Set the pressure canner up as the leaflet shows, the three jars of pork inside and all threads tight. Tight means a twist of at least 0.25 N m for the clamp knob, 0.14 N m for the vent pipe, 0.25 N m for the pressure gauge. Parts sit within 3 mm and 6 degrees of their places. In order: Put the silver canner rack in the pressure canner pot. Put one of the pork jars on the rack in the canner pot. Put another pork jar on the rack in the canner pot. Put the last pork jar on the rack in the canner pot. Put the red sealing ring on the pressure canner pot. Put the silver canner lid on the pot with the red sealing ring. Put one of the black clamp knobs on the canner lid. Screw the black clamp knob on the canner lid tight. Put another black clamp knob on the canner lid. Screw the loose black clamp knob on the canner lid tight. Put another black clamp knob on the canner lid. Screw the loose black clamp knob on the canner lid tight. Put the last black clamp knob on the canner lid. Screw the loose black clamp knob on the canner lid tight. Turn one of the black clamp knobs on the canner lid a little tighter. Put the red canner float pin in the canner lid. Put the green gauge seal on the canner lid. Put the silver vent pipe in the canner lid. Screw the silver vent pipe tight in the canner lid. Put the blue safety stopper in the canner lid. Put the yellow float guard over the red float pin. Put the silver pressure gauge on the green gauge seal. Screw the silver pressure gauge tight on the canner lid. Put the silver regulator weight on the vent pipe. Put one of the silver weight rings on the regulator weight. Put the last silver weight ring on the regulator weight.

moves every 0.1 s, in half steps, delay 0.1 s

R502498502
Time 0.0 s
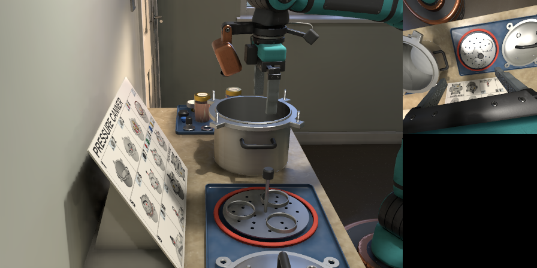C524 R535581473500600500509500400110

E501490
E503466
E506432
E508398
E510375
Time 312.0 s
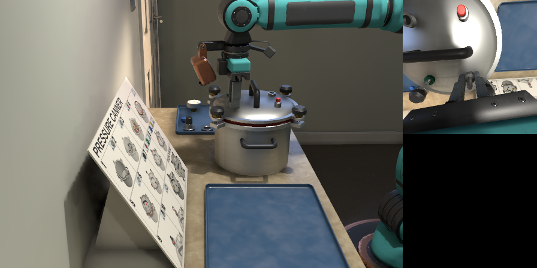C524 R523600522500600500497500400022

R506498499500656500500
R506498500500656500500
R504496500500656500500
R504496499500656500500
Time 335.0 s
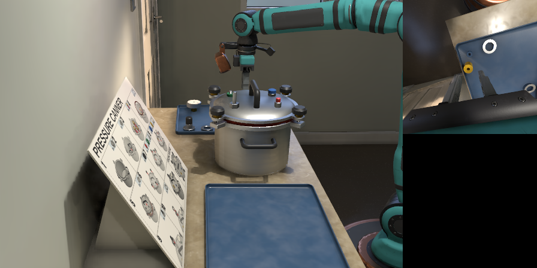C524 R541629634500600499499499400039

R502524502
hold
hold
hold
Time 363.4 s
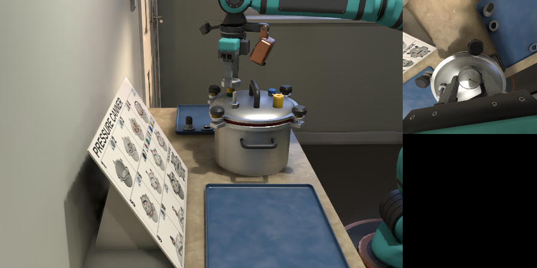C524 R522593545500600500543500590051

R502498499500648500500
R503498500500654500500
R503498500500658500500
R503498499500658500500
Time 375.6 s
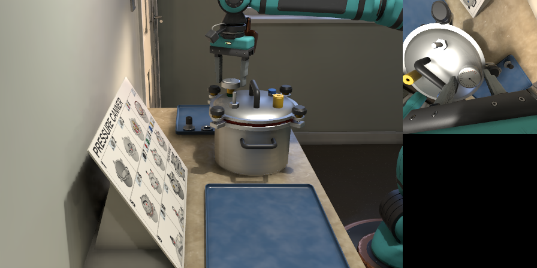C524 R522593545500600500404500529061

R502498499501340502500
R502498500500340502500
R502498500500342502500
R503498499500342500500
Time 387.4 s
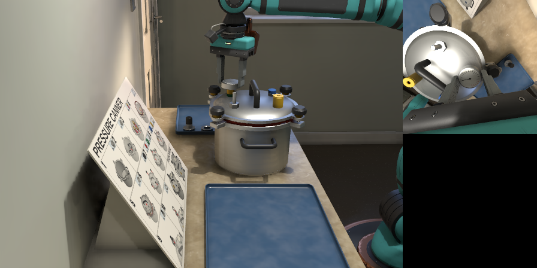C524 R522593545500600500420500560051

R503496500500546500500
hold
hold
hold
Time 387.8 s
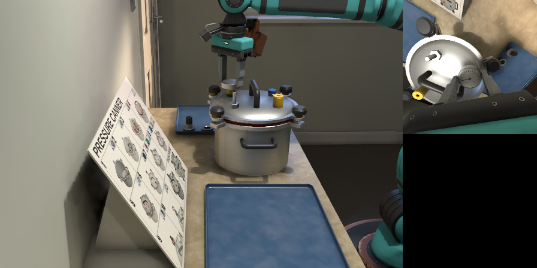C524 R522593545500600500432500573051

hold
hold
R503496500500504500514
R503496500500504500510
hold
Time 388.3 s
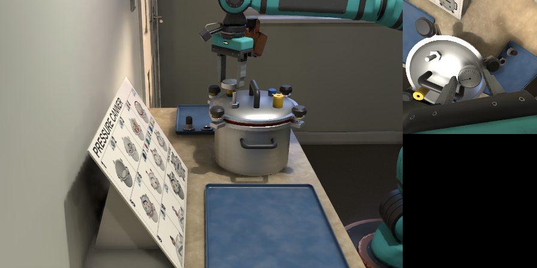C524 R522593545500600500433500574061

hold
hold
hold
R503478500
R501458501
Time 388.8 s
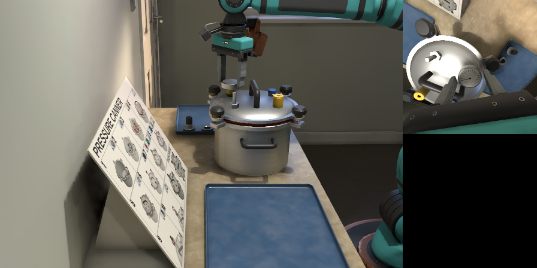C524 R522593545500600500433500575061

R498432506500502500500
R492422512500506500474
R476436533500510500500
R461464556500514500500
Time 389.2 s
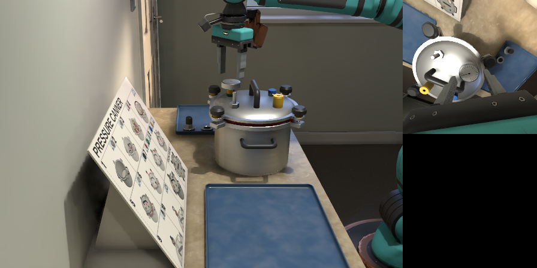C524 R521584546500600500435500576042

R444500581500518500500
R431528599500520500500
R425548609500522500500
R422560612500522500500
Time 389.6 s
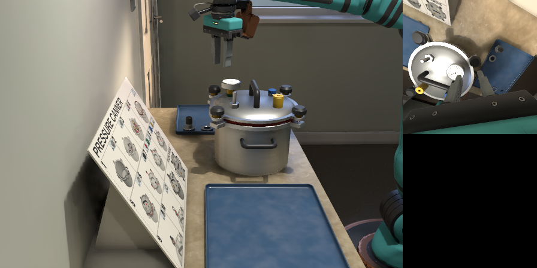C524 R513583557500600500441500581035

R421566609502522501500
R423572603502524501500
R429586595502524501500
R438598587502524501500
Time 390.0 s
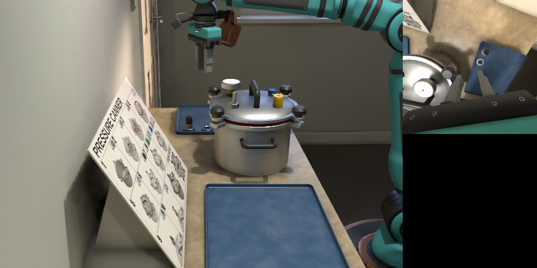C524 R501593573500600500451500587035

R451614571502522501500
R463622553502520501500
R478624534502516501500
R489620519
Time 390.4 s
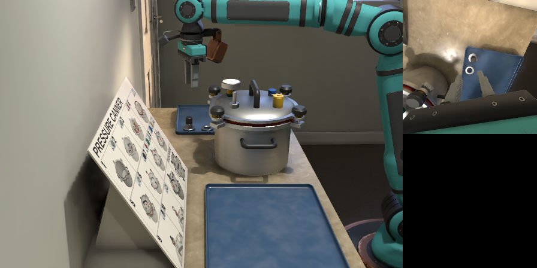C524 R493610584500600500462500592035

R497600507
R502578501
R503548499
R503524497
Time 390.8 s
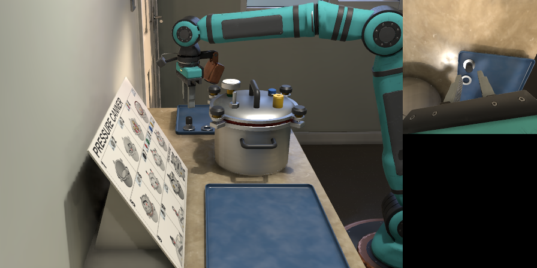C524 R492626586500600500465500594035

hold
hold
hold
hold
hold
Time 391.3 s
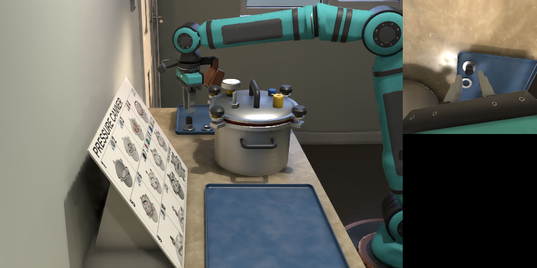C524 R492628586500600500465500594035

hold
R501496496
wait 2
R501518496
R501538496
R501552496
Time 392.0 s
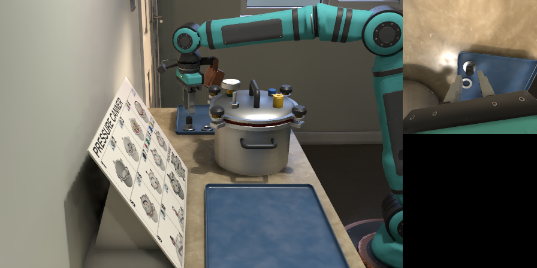C524 R492630585500600500465500594035

R500552496
R501536498
R501520498
hold
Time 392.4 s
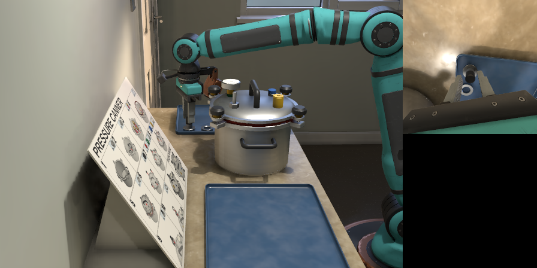C524 R491637585500600500465500594035

hold
hold
R503498499500500500465
hold
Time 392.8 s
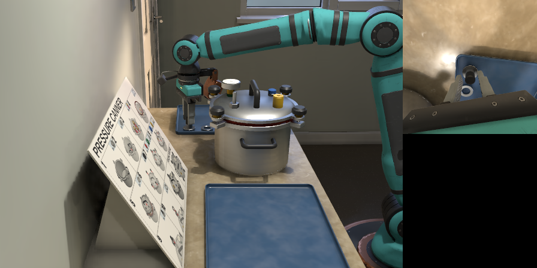C524 R491637585500600500465500594021

hold
hold
R501486498
R501466496
R501440496
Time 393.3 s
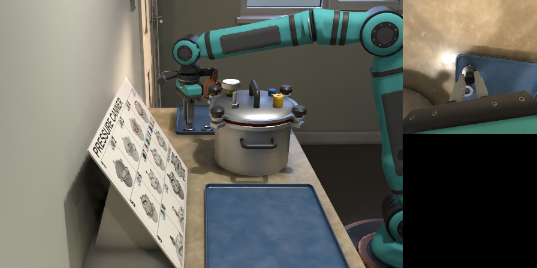C524 R491636585500600500465500594021

R503416497
R503408499
R503414499
R501434498
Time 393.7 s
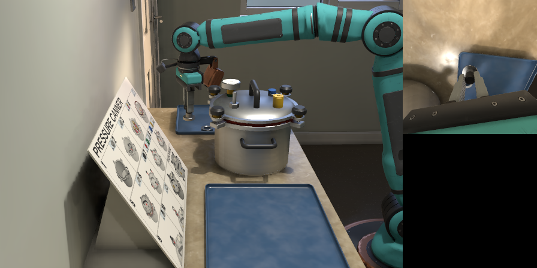C524 R491624585500600500465500594021

R501458498
hold
hold
hold
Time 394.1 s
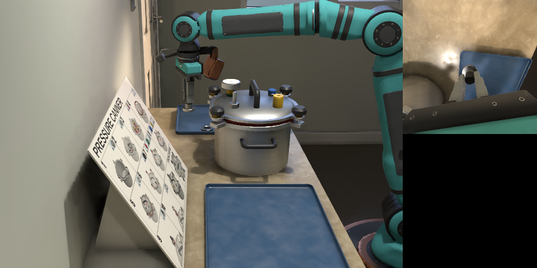C524 R491619585500600500465500594021

R503496499
hold
R503484499
R503464499
R507434494500498500500
R512402485500496500500
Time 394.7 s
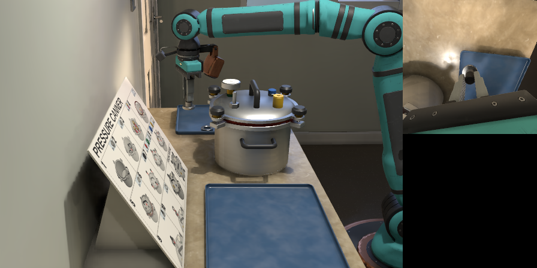C524 R491616585500600500465500593021

R519380467500494500500
R529372442500492500500
R539376417500492500500
R550386397498490499500
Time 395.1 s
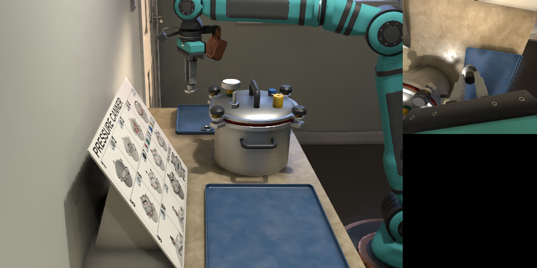C524 R495599579500600501461500592021

R559398384498490499500
R566408378498490499500
R568420373500492500500
R571428372500492500500
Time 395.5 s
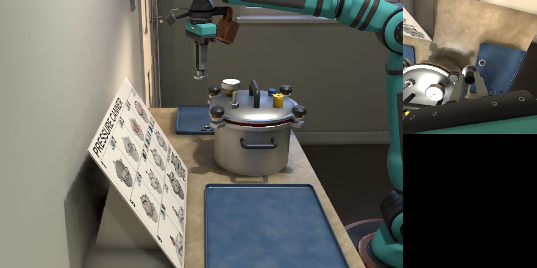C524 R503584561500600500457500590021

R572436368500492500500
R570440365497490501500
R568448364498490499500
R566458363498490499500
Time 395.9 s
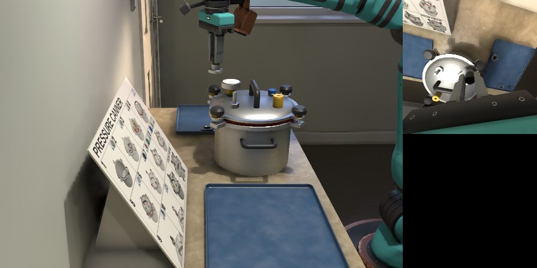C524 R513575542500600500453500588021

R561482374498492499500
R552512394498492499500
R539536423
R523552453
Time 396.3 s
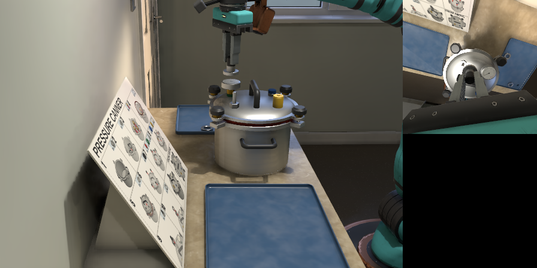C524 R521575525500600500449500586021

R511548477
hold
hold
R503504499
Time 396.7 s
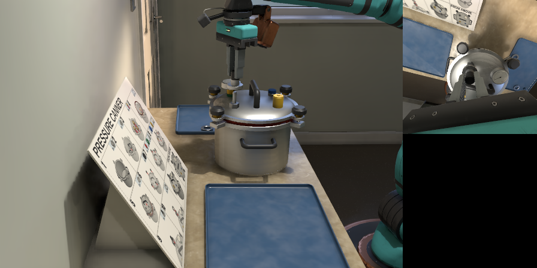C524 R523581522501600500449500586021

hold
hold
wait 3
R502498504
hold
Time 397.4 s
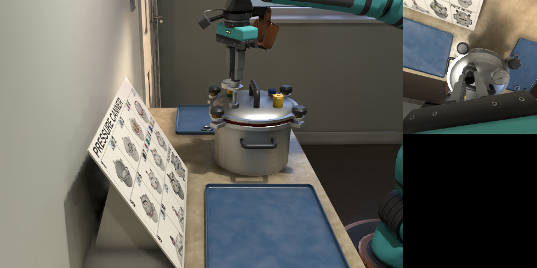C524 R523581522501600500449500586021

hold
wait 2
R503504499
R503512499
R502518501
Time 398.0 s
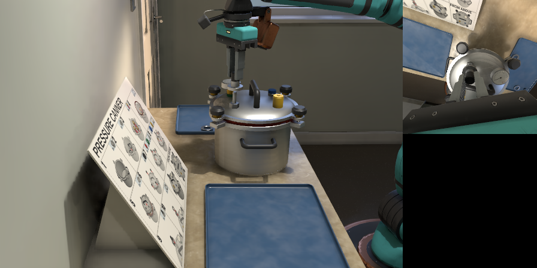C524 R523582522501600500449500586021

R502522501
R501526503
R502528501
R502526501
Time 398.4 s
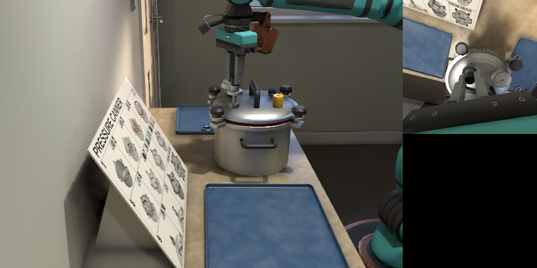C524 R523586522501600500449501586021

R502520501501500503500
hold
hold
hold
